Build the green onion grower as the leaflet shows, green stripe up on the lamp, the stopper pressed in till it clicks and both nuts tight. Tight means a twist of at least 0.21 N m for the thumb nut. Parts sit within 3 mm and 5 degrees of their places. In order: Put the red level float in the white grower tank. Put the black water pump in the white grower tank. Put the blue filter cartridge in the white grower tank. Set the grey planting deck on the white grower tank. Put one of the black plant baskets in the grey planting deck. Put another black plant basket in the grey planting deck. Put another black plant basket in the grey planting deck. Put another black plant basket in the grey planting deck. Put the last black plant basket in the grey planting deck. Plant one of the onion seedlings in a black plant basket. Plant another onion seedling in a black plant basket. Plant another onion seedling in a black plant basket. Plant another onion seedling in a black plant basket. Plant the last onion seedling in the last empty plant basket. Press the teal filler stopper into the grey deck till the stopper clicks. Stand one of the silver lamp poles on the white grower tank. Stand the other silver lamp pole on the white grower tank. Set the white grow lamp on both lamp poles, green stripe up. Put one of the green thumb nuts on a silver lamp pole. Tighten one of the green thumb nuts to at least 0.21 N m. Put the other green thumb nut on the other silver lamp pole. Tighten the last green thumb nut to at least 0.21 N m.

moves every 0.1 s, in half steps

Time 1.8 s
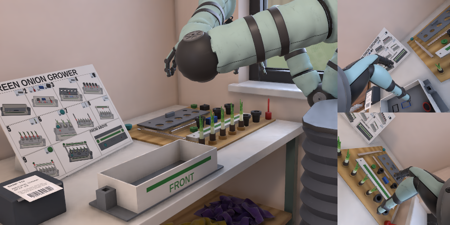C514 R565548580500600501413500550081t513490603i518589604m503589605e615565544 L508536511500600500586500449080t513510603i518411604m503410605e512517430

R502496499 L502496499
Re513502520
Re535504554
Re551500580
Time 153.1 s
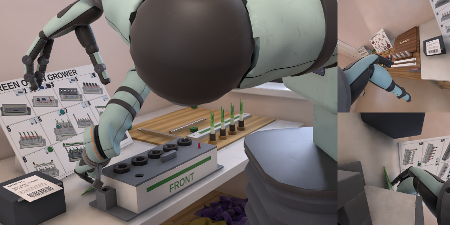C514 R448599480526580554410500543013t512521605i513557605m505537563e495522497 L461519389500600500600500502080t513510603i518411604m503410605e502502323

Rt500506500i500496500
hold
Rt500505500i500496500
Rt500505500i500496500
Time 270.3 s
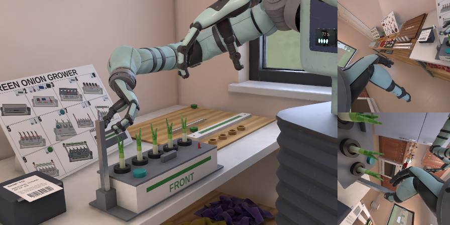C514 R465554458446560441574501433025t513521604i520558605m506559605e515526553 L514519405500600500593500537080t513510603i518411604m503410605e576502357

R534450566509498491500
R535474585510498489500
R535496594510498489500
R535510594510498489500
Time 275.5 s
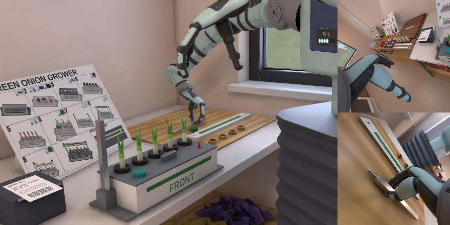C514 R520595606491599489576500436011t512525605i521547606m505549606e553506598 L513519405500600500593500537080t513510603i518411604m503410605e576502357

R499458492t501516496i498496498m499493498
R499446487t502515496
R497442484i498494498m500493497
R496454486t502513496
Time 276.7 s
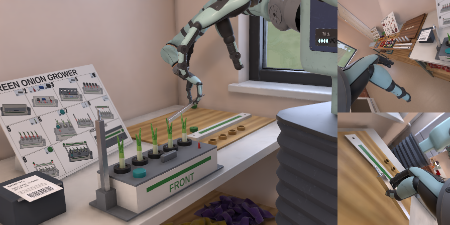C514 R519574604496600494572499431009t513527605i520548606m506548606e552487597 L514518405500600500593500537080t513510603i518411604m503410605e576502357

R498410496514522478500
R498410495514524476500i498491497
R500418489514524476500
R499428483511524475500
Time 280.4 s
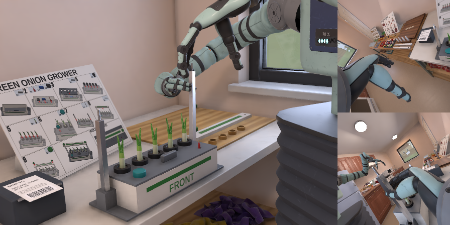C514 R511549528571507430434474430009t513526605i520548606m507548605e555520595 L514519405500600500593500537080t513510603i518411604m503410605e576502357

R504510485493498494500
R502508484493496494500
R503504488496498495500
R503500492498500496500
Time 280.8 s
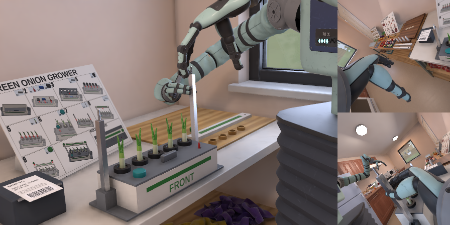C514 R511551525572501431434474430009t513526605i520548606m507548605e554525593 L513519405500600500593500537080t513510603i518411604m503410605e576502357

hold
hold
R504500500500498500500
R504504498
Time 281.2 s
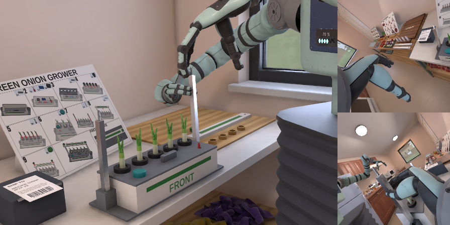C514 R511552525573500432434474429009t513526605i520548606m507547605e554525593 L514518405500600500593500537080t513510603i518411604m503410605e576502357

R504504498
R504502498
R503502501
R502502505
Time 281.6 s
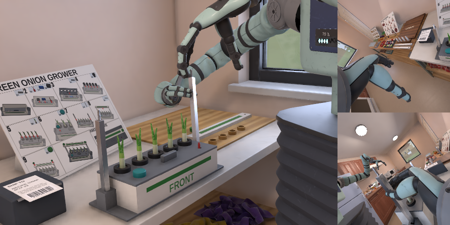C514 R511553525573500432434474429009t513526605i520548606m507547605e553526592 L514519405500600500593500537080t513510603i518411604m503410605e576502357

R503502507
R503502507
R501502508t502520493i499494498
R501500508503498501500
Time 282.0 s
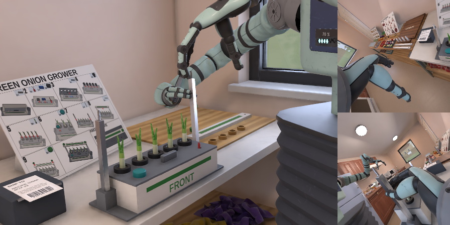C514 R511555528573500432434475429009t513526605i520548606m507548605e553527592 L514519405500600500593500537080t513510603i518411604m503410605e576502357

R503496497510498502500
R503492483516500502500
R506490473522500501500
R505492467525500502500e497476508
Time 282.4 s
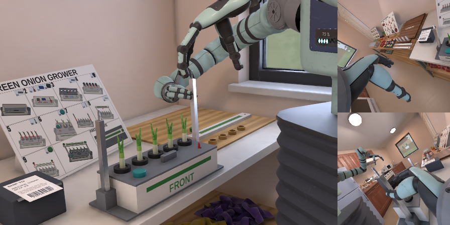C514 R511554523574510433435484426009t513526605i520548606m507548605e553522594 L514519405500600500593500537080t513510603i518411604m503410605e576502357

R504494465525500502500
R504498463525502502500
R502500464523502503500
R501502469521500502500
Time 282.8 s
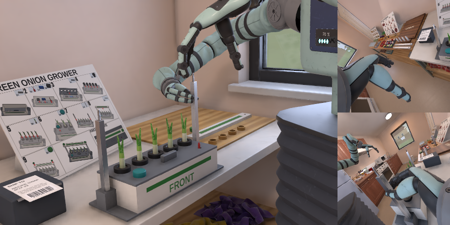C514 R511555516573523436435496424009t513526605i521548606m507548605e551517595 L514519405500600500593500537080t513510603i518411604m503410605e576502357

R503502477513500501500
R504500485507500501500
hold
hold
hold
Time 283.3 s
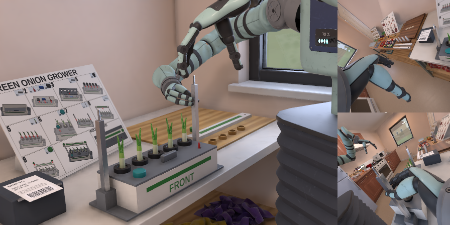C514 R511556513573526437435500424009t513526605i521548606m507548605e549516594 L514519405500600500593500537080t513510603i518411604m503410605e576502357

R504510498500502500500
R505522496
R505522496t503520493m497488494
R505518498t502515495i499496499m498491496
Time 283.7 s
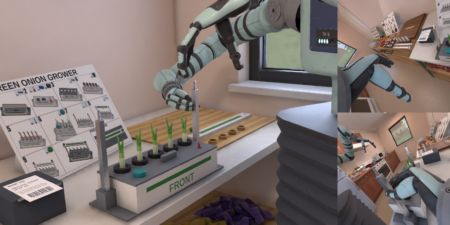C514 R512560513573526437434500425009t513526605i521548606m506548605e549519593 L514519405500600500593500537080t513510603i518411604m503410605e576502357

R505510498t501505499i500498500m500497499
Rt500499500i500501500m502500500
Rt500499500m501501500
Rt500498500i500502500m501502500
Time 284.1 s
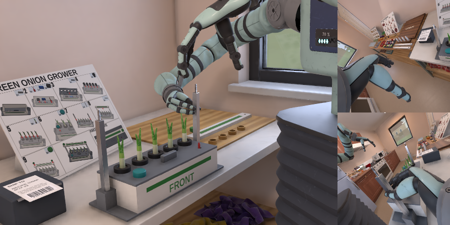C514 R512561512573526437434500425012t513524605i521549606m506549605e550520593 L514518405500600500593500537080t513510603i518411604m503410605e576502357

Rt500498500i500503500m501503500
Rt500495499i500507499m501506499
R502496499t500492499i499511499m500511499
Rt500495499m499509500
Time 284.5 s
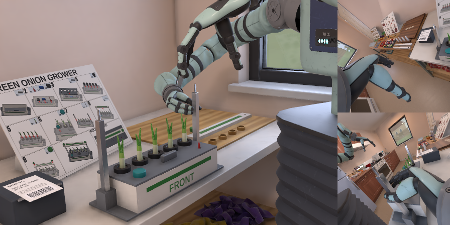C514 R512561513573526437434500425026t513519605i520557605m507557605e550520593 L514519405500600500593500537080t513510603i518411604m503410605e576502357

hold
Ri500502500m498502501
hold
R501496502
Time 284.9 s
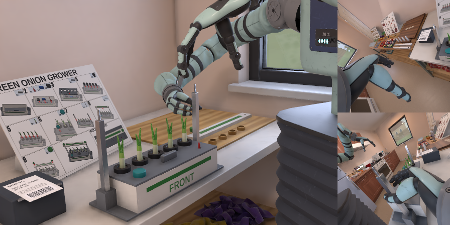C514 R512561513573526437434500425031t513517604i520561605m505561606e550520593 L514519405500600500593500537080t513510603i518411604m503410605e576502357

R486488513
R472478526501498502500t500497500i500503500m500503500
R473458527505492507500t500492500i500508500m500509500
R481442526509484509500t500488500i500512500m500512500
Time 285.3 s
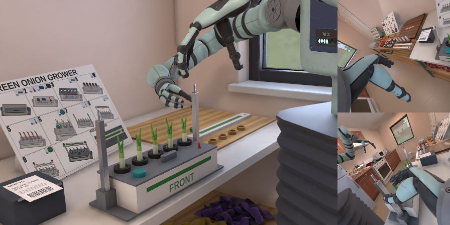C514 R506555518575530440438500422040t513513604i520566605m505566606e547516593 L513519405500600500593500537080t513510603i518411604m503410605e576502357

R499450527511478515500i500509500
R513468529513474518500
R521484532513472518500t500498500
R523496538511472519500
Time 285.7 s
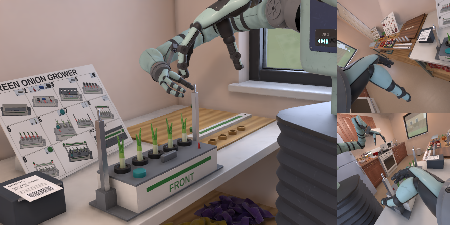C514 R509550526579545459454500411055t513506604i520573605m505573606e545506594 L514519405500600500593500537080t513510603i518411604m503410605e576502357

R525506541509472520500
R526514543508472523500
R528518544508472523500
R529518546507472521500
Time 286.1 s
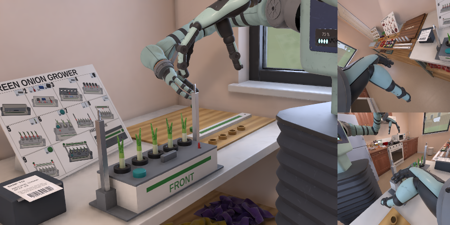C514 R515554536577560479474500404055t513506604i520573605m505573606e545500595 L513519405500600500593500537080t513510603i518411604m503410605e576502357

R529518546505470522500
R531520545505470522500
R530520544503472523500
R528520544502472523500
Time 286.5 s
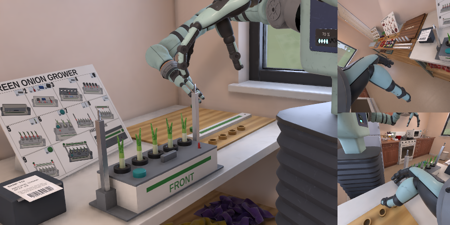C514 R520560547568573496495499400055t513506604i520573605m505573606e547495596 L514519405500600500593500537080t513510603i518411604m503410605e576502357

R529520546502472523500
R530520548500472524500
R530518548499472522500
R530520548496472521500
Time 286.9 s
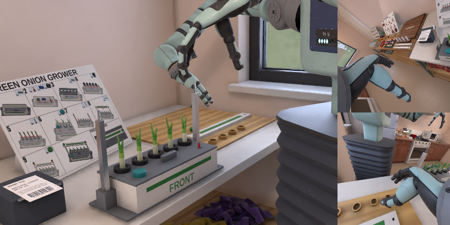C514 R526566559553584508516499401055t513506604i520573605m505573606e550487596 L514518405500600500593500537080t513510603i518411604m503410605e576502357

R530520548496472521500
R531520550494472522500
R533520549494472522500
R533520549494472522500
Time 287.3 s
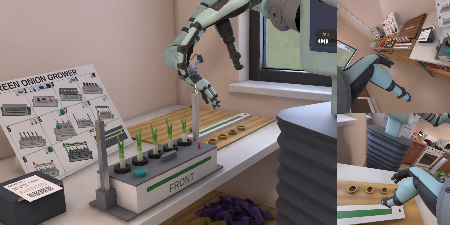C514 R532572570535593514537500407055t513506604i520573605m505573606e551479594 L514519405500600500593500537080t513510603i518411604m503410605e576502357

R531518550492472521500
R529518551489472520500
R528520549489474520500
R530522548489474520500
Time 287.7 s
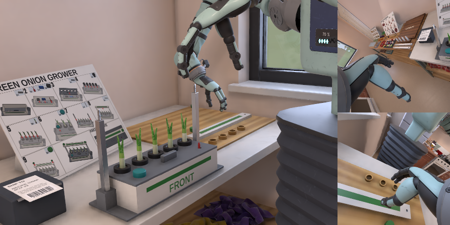C514 R538577582517598511556500417055t513506604i520573605m505573606e551473593 L514519405500600500593500537080t513510603i518411604m503410605e576502357

R530526548487472519500
R529528546486472517500
R525528541487474515500
R521526532490478513500
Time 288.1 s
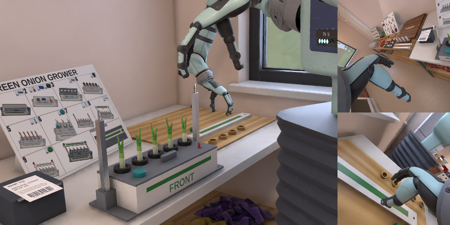C514 R543584591504600502571499430055t513506604i520573605m505573606e552476594 L514518405500600500593500537080t513510603i518411604m503410605e576502357

R515524520493484510500
R508518508496490506500
R503508501
R502500499
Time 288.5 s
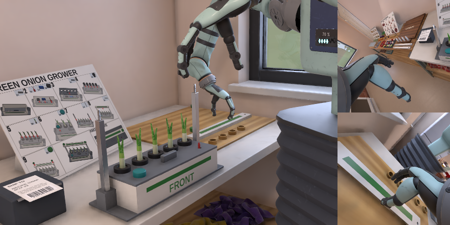C514 R544588593500600500576500435055t513506604i520573605m505573606e553479596 L514519405500600500593500537080t513510603i518411604m503410605e576502357

R502496499500500500500
hold
hold
R502518499
R500540500
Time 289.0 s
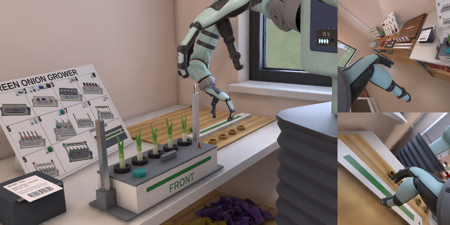C514 R543591593500600499576500435055t513506604i520573605m505573606e554481597 L514519405500600500593500537080t513510603i518411604m503410605e576502357

R498538501
R500526500
R502512499
hold
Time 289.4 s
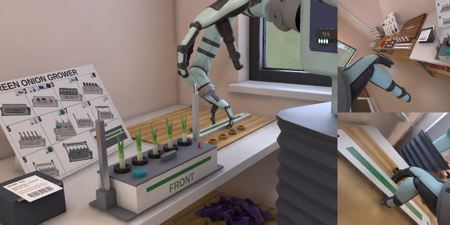C514 R543597594500600499576500435055t513506604i520573605m505573606e555489599 L514518405500600500593500537080t513510603i518411604m503410605e576502357

hold
hold
hold
Rt500506500i500494500m500494500
Ri500490500m500489500
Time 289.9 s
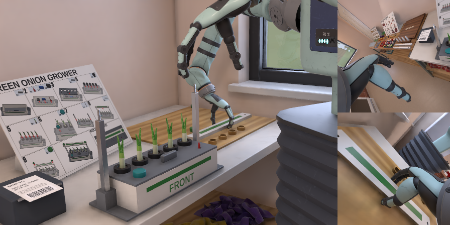C514 R543597594500600500576500435053t513506604i520572605m505572606e555489599 L514519405500600500593500537080t513510603i518411604m503410605e576502357

R504498498i500495500m500495500
Rt500505500i500495500m500494500
Rt500501500i500499500m500499499
Rt501516498i499492499m500491498
Rt502532492i498485497m500484495
Rt504542484i498479494m499479492
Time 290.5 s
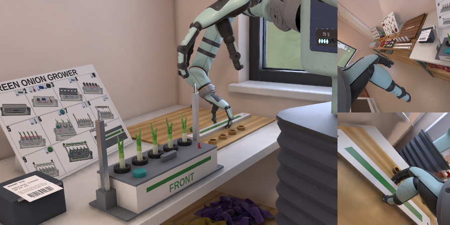C514 R543597594500600500576500435038t513513604i520564605m505564605e555489599 L514519405500600500593500537080t513510603i518411604m503410605e576502357

R502496499t504540485
Rt504539486
Rt503534489i499482496m500482494
Rt502527493i499485497m500485496
Rt501520496i499489498m500489497
Rt501515497i499492499m500492498
R502494499t500509499i500495500m500494499
R499474494499500498500t500507499i500496499m500495499
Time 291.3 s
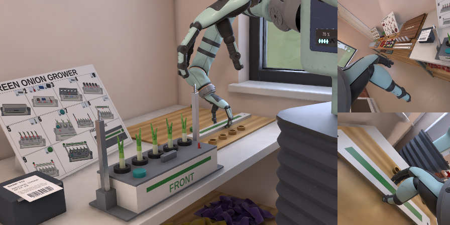C514 R543597594500600500576500435039t513512605i520564606m505564605e555489599 L514519405500600500593500537080t513510603i518411604m503410605e576502357

R493454484498498496500t500509499i500495499
R477442462499494487500t501514498i499494499m500493498
R460436439500490480500t501521496i499490498m500490497
R451438428501488478500t502529492i499486497m500485495
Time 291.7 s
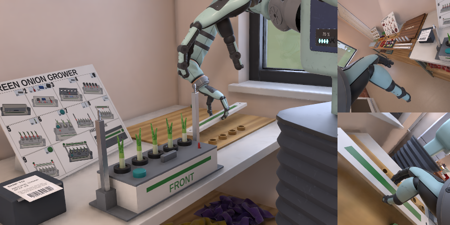C514 R538585586509600499578493438039t513512605i520563605m505564605e552483596 L514518405500600500593500537080t513510603i518411604m503410605e576502357

R448444422500488480500t502530492
R448450418501490482500i498486497
R449452415502490484500t503527493m499486496
R450450417501492488500t503524495i498488498m499487497
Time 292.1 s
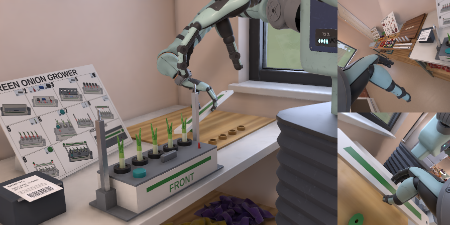C514 R526574568523597502581482445038t512513604i520563605m506563605e548491596 L513519405500600500593500537080t513510603i518411604m503410605e576502357

R452448416500496491500t502520496i499490498m499489497
R452448416501498493500t502517497i500491499m499491498
R452448416t501514498i500493499m500493498
R454448415500502500500t500512498i500494499m500494498
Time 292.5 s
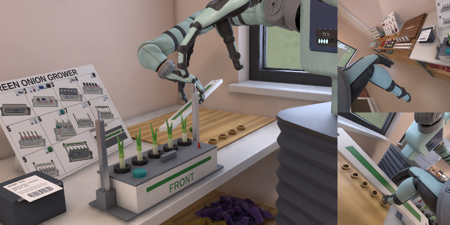C514 R514563550528596504582479447039t513512605i520563605m505563606e539500591 L514519405500600500593500537080t513510603i518411604m503410605e576502357

R457448414499506503500t500511498i499495499
R460448415500510504500t500515498i499493499m500493498
R462450414499514507500t501521496i499491498m500490497
R464450413496516511500t502528493i499487497m499487496
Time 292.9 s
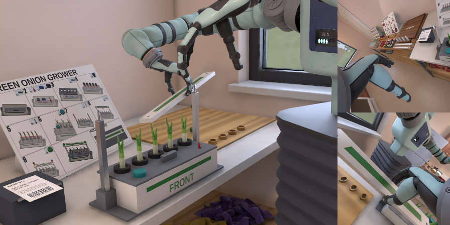C514 R504552531525597503579481441039t513512604i520563605m506563605e530505583 L513519405500600500593500537080t513510603i518411604m503410605e576502357

R468450413497518512500t503529493m499486496
R473448409499518513500
R477446408499516513500t503527494m500487496
R478448407500512515500t502525495i499489498m500488497e457514442
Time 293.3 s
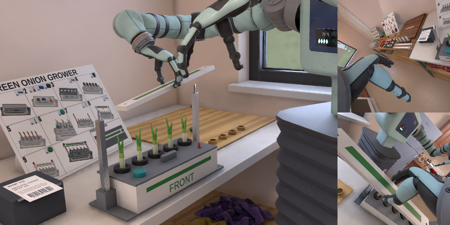C514 R497541511516599500572488432038t513512605i520563605m505563605e522508574 L514519405500600500593500537080t513510603i518411604m503410605e576502357

R478450405503506516500t501521495i499490498m500490497e455508433
R478454405503502516500t501518497i499492499m500491498
R478462407501498517500t501515498i499493499m500492498
R479492418496494515500t501514498i499494499m499493498
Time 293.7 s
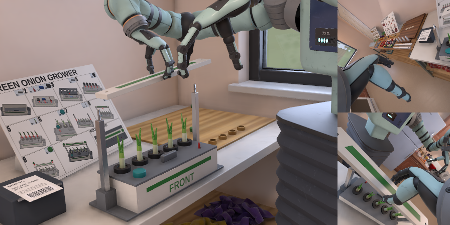C514 R491532490505600503572499431039t513512605i520563605m506563606e511508558 L513519405500600500593500537080t513510603i518411604m503410605e576502357

R480520435491492510500
R488530464493494505500t501516498i500493499
R497528488t501519496i500491498m500491497
R500518500496498502500t501522496i499490498m500489497
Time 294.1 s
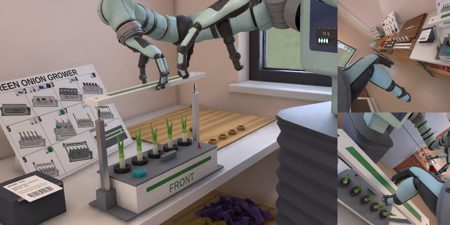C514 R487538481500600500575500434039t513512605i520563605m505563606e509510550 L513519405500600500593500537080t513510603i518411604m503410605e576502357

Rt501522495
Rt501523495i499489498
hold
hold
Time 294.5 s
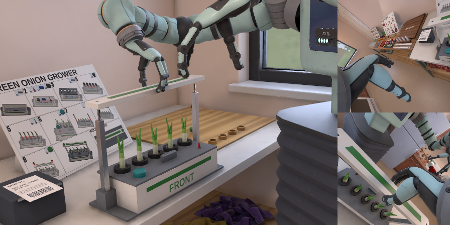C514 R487539481500600499576499434038t513512604i520563605m505563606e509511551 L514519405500600500593500537080t513510603i518411604m503410605e576502357

Rt501522495i499490498
Rt501521496
Rt501520496m500490497
R503496501t501519496i499491498
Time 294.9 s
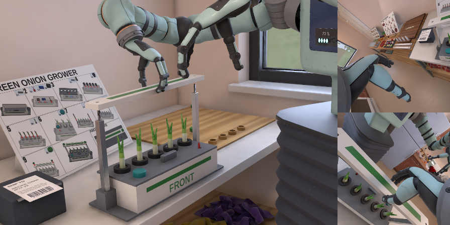C514 R487539481500600499575499434039t513512605i520563605m505563606e509511551 L514519405500600500593500537080t513510603i518411604m503410605e576502357

R503496501498500501500t501519497i499491499
Rt501518497
R503498501t501519497
Rt501518497m499491498
